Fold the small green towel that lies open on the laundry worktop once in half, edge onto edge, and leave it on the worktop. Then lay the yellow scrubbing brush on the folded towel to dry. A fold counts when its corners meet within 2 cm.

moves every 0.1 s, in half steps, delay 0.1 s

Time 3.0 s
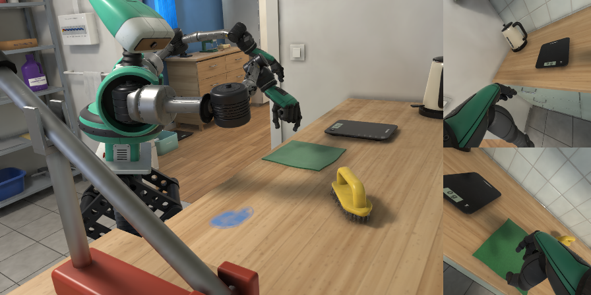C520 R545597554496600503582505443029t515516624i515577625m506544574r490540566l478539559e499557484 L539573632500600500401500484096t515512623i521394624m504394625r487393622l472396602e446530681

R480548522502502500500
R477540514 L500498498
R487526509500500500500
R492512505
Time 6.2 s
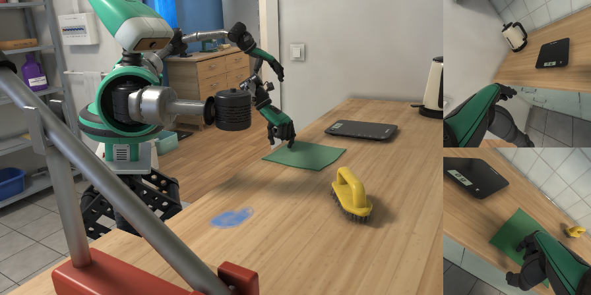C520 R540612559497600503581504442030t515516624i515579625m506544574r490540566l478539559e501562489 L538572632500600500401500484096t515512623i521394624m504394625r487393622l472396602e446530681

R487512513487498483500t500502500i500497500e508488523
R491514509482500475500t500504500i501495500e509474531
R491514509482500473500t501512498i502486498m500500497r500500498l501500498e509468537
R489514511482500475500t500501500i501498500m501500500r499500500l501500500e510468543
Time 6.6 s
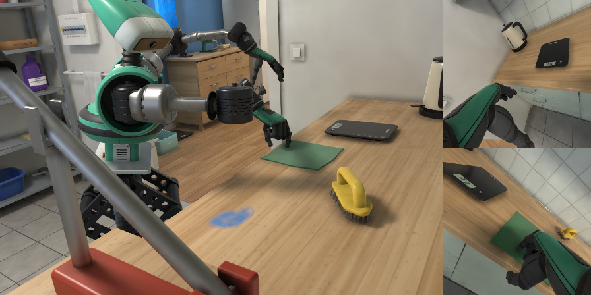C520 R539614561510599493581488442028t515519624i515580625m506544574r490540566l478539559e503560494 L539572632500600500401500484096t515512623i521394624m504394625r487393622l472396602e446530681

R489514511482500475500t500510499i501489499m500500499r500500499l500500499e510472545
R491514509482500475500t499498501i500501501m500500502r500500501l500500501e507472554
R493514509482500473500t500505499i501491499m499500500r500500499l501500500e505474556
R491514509480500474500t500499500i501498500m500500501r500500501l500500501e501474564
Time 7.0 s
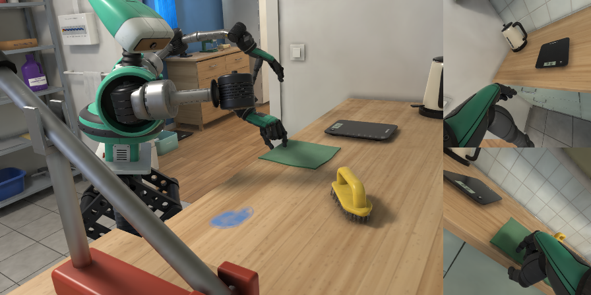C520 R538615563528594481577466445020t515525624i515577625m506544574r490540565l479539559e504553503 L539572632500600500401500484096t515512623i521394624m504394625r487393622l472396602e446531681

R491512511482500475500t500509498i501488498m500500498r500500499l500500499e500480566
R495506508489500485500t499498501i500500501m500500501r500500501l500500501
R497504506t500505499i501492499m500500499r500500499l500500499
Rt500497501i500501500m500500501r500500501l500500501
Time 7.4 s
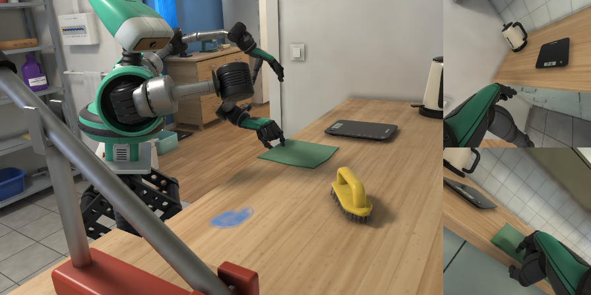C520 R537616564541587471571450450017t515528624i515576626m506543573r490540566l479539559e504549514 L538572632500600500401500484096t515512623i521394624m504394625r487393622l472396602e446530681

R498500502t501504499i501492499r500501500l501500500
R498500504t501513497i502482497m500500498r500501498l501500498
R498498504t500500501i500495500m500500501r500500501l500500501
Rt500503500i501492499m500500501r500499500l500500501
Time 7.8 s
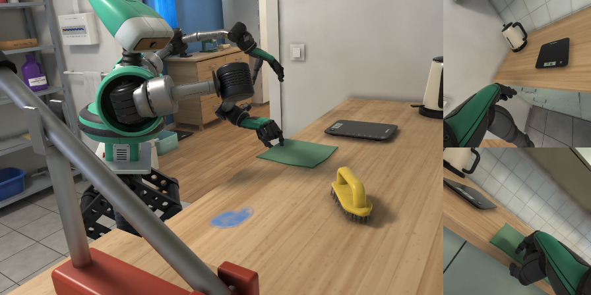C520 R537616564541587471570450450006t516536622i515571625m506543572r490541565l479539558e504549515 L539572632500600500401500484096t515512623i521394624m504394625r487393622l472396602e446530681

Rt501514495i502481495m500500498r500500498l500500499
Rt500496501i499500500m500500501r500500501l501500500
Rt500505499i501489498m500500499r500501500l500500499
Rt501514495i503479494m500500498r500501498l500501498
